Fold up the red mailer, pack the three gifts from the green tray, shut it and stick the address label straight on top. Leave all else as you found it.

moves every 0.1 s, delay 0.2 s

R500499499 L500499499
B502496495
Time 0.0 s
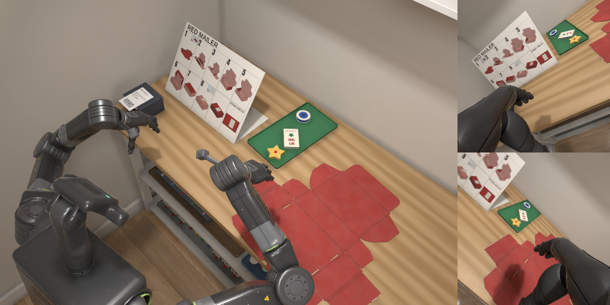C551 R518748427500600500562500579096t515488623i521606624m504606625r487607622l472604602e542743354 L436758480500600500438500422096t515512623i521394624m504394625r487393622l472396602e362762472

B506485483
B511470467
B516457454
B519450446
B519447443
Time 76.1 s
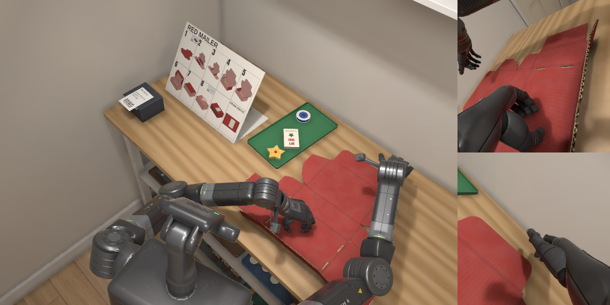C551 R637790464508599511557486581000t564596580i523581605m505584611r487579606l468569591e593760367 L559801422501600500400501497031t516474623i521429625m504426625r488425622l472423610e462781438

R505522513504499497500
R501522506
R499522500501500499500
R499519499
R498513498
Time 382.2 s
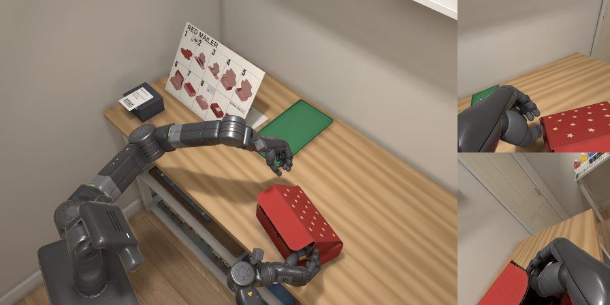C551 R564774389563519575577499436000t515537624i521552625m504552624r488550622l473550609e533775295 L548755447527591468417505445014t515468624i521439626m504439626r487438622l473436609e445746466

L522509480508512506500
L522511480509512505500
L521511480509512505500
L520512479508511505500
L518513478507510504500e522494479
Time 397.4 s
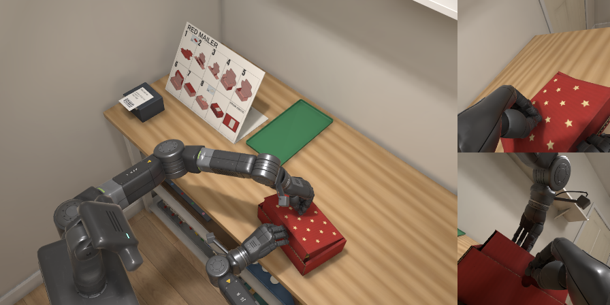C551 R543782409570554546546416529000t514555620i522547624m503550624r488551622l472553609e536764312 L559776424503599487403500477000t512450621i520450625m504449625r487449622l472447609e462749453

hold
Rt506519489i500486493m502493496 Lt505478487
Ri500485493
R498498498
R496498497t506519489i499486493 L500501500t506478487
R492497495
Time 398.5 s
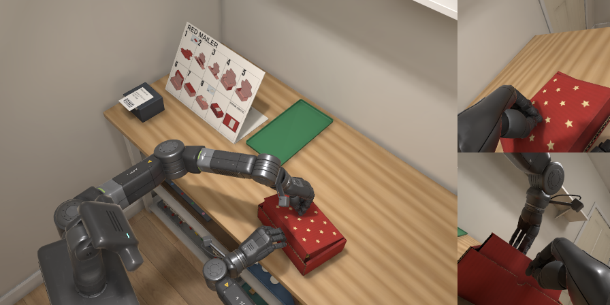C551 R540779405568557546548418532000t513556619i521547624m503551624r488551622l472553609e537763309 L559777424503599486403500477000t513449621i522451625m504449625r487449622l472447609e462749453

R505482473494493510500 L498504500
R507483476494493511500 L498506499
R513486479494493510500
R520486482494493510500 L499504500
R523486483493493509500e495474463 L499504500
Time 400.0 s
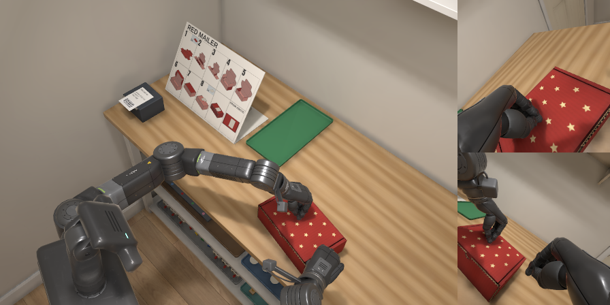C551 R565760375512593535561465571000t514556619i521547624m504551625r488551622l472553609e532731263 L558782423503599487403500477000t513449621i522451625m504449625r487449622l472447609e460751453

R501498499
hold
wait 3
R498499501
hold
R498499501
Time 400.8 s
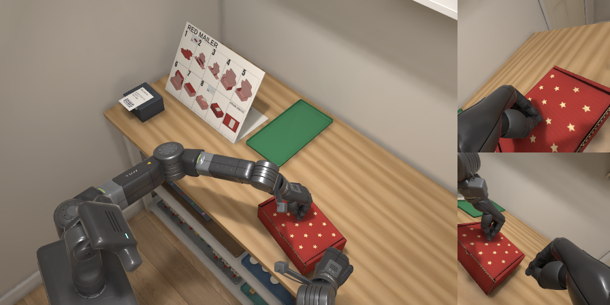C551 R568759373507594533559469574000t514556619i521547624m504551625r488551622l472553609e531730262 L558783423503599487403500477000t513449621i522451625m504449625r487449622l472447609e460752453

R498499501
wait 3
L499503501
hold
L498504501
L498505501
L498506501
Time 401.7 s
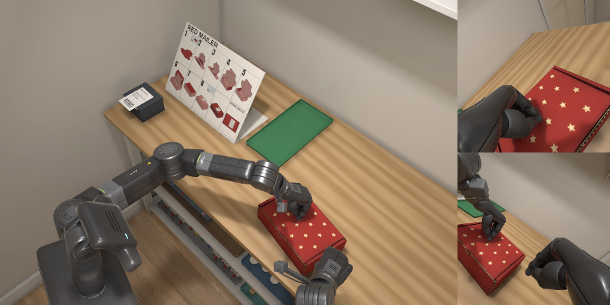C551 R567759373507594533560469574000t514556619i521547624m504551625r488551622l472553609e531730263 L558783423504599487403500477000t513449621i522451625m504449624r487449622l472447609e460752453

L498507501
L499499501
hold
hold
hold
hold
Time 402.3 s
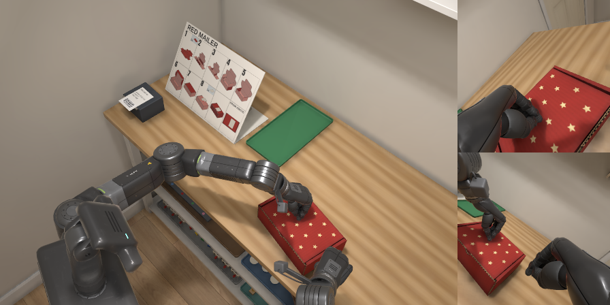C551 R568759373507594533559469574000t514556619i521547624m504551625r488551622l472553609e531730263 L558783423503599487403500477000t513449621i522451625m504449625r487449622l472447609e460752453

hold
L498498500
L498495501
L498491501
L498487501
L497483501
L495479504
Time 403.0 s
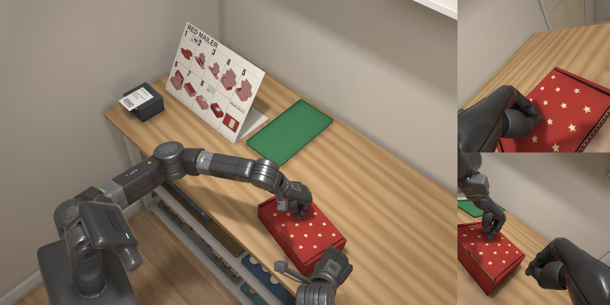C551 R568759373507594533560469574000t514556619i521547624m504551625r488551622l472553609e531730263 L558780424503599486403500477000t513449621i522451625m504449625r487449622l472447609e460751453

L493478506
L492481507
L494488505
L497494503
hold
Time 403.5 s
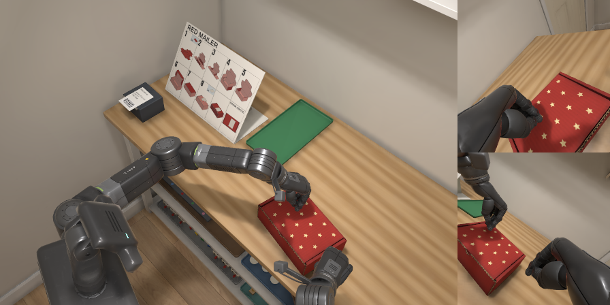C551 R567759373507594533559469574000t514556619i521547624m504551625r488551622l472553609e531730263 L555771426503599486403500476000t513449621i522451625m504449625r487449622l472447609e459747455

L499499500
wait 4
Lt505483491i498510496m501509496
Lt503501501i501490503m500496501r501504497l502502499
Lt499532507i504465504m499475504r503515478l507511490
Lt496556503i505450500m501455502r503516458l510518471
Lt501553503i501459499m502453500r502507454l506513458
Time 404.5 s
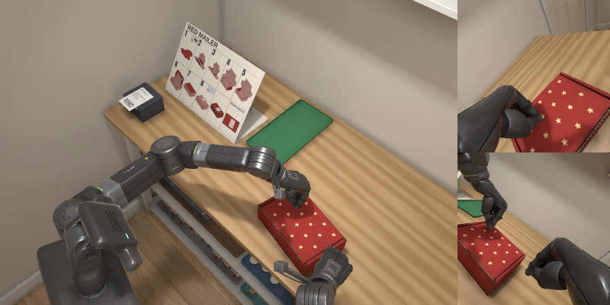C551 R567759373507594533559469574000t514556619i521547624m504551625r488551622l472553609e531730263 L555771426503599486403500477000t514449621i522446627m504447626r488452620l473448609e459747455

Lt503534497i498479496m503471497r500495468l500502462
Lt504518497i498489497m502485497r499494486l499496479
Ll499497493
Lt500501500i500495499m500498499r500499498l500499498
L495497503500502497500t500492500i500505500m500506499
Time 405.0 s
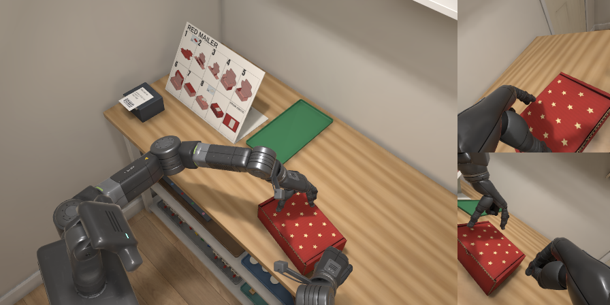C551 R567759373507594533559469574000t514556619i521547624m504551625r488551622l472553609e531730263 L555771426503599486403500477096t515508624i524400626m506396626r490460568l479461561e459747455

L489495508499504494500t500486501i500512501m500511500
L483493514499505490500t500488500i500512500m500512500
L478491518498506487500t500489500i500511500m500512500
L474491522497506486500t500489500i500510500m500512500e458513525
L472490524496505485500t500488500i500511500m500512500
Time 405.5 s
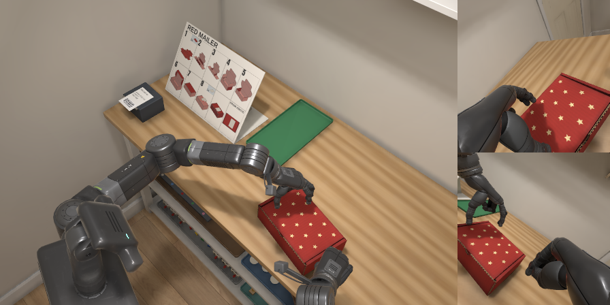C551 R568759373507594533559469574000t514556619i521547624m504551625r488551622l472553609e531730263 L551769430512598485402510482074t515497624i524409626m506406625r490460566l479461560e449751462

L470490525496504485500t500489500i500511500m500512500
L468491527495503485500t500490500i500511500m500512500
L466492529495501485500t500491500i500512500m500512500
L463492531495499485500t500491500i500506500m500505500
L461493532495497485500t500497500i500506500m500505500e439503507
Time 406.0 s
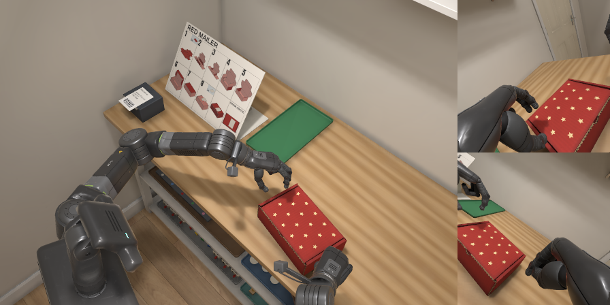C551 R567759373507594533559469574000t514556619i521547624m504551625r488551622l472553609e531730263 L537764443537590477407534488041t515481625i524425626m506425625r490460566l479461560e423758473

L461495532494496486500t500497500m500503500
L461496531495495488500t500496499i500505499m500504499r500500499l500500499
L460498531496494489500t499500500i500501500m500501500r499500500
L459498530496493489500t500499500m500501500
L459499530496492489500
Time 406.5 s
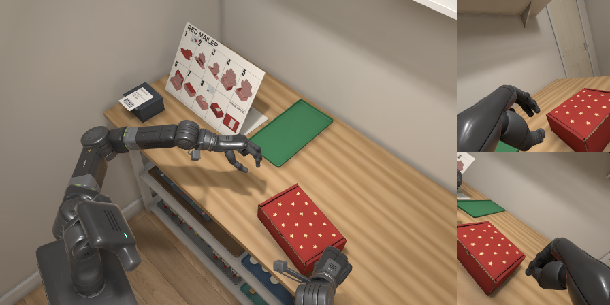C551 R567759374507594533559469574000t514556619i521547624m504551625r488551622l472553609e531730263 L518761459559576473419555478025t515473624i524434625m506432625r490460566l479461560e392756474

L459500529497491490500
L460500528497490491500
L459501526497490492500
L459501525498490492500
L459502524498489492500e474468483
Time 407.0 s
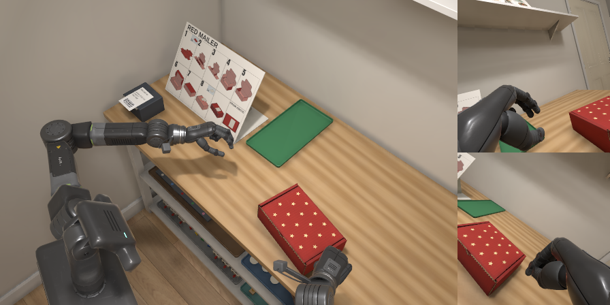C551 R567759374507594533559469574000t514556619i521547624m504551625r488551622l472553609e531730263 L498761476576562480435566462026t515473624i524433626m506433625r490460566l479461559e367740468

L458503524498488493500
L457503524499488494500
L457505523500488494500
L457505522500487494500
L457506522500487495500
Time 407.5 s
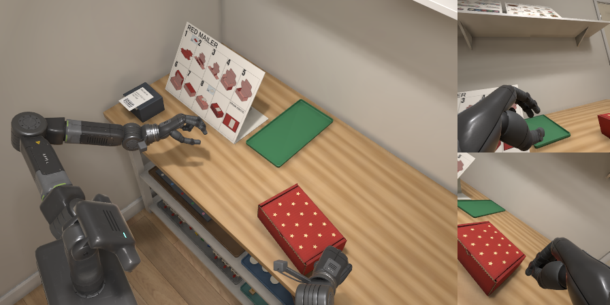C551 R567759374507594533559469574000t514556619i521547624m504551625r488551622l472553609e531730263 L476762490586551495454572449026t515473624i524433626m506433625r490460566l479461559e356725459

L458506521500487496500
L457507521501486496500
L459508520502486496500
L459509521502486496500
L459510521503486497500
